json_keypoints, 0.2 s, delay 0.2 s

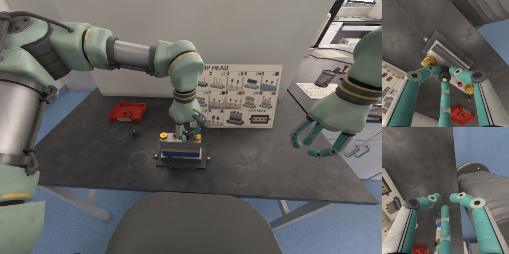R 346 -290 1039, 0 0 -100, -77 64 0, 21, tips 0 -18 147, 16 10 146, -16 9 147. L 427 37 973, 0 0 -100, -93 36 0, 17, tips 0 17 146, 16 -8 147, -13 -8 146. Base. Head 3 45. Camera 107 3 1332, 70 4 -71, 5 -100 0
{"right": {"points": [345.8, -289.6, 1159.0, 361.3, -303.0, 1039.0, 330.2, -276.8, 1039.0], "thumb": [0.0, -18.2, 146.9], "index": [16.1, 9.6, 146.4], "middle": [-15.9, 8.7, 146.5]}, "left": {"points": [427.1, 37.2, 1092.8, 409.7, 44.1, 972.8, 444.4, 30.8, 972.7], "thumb": [0.0, 16.7, 145.9], "index": [16.0, -8.2, 146.7], "middle": [-13.1, -7.6, 146.4]}, "base": [0.0, 0.0, 0.000], "head": [0.053, 0.785]}

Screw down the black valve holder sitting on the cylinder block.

{"right": {"points": [345.6, -289.9, 1159.0, 361.2, -303.3, 1039.0, 330.0, -277.0, 1039.0], "index": [16.3, 9.6, 146.4], "middle": [-15.9, 8.3, 146.1]}, "left": {"points": [426.7, 35.9, 1104.9, 405.3, 38.6, 985.0, 447.4, 34.2, 984.8], "thumb": [0.0, 20.5, 146.0], "index": [18.7, -9.5, 146.9], "middle": [-15.6, -9.7, 146.5]}, "base": [-0.1, -0.1, 0.000]}
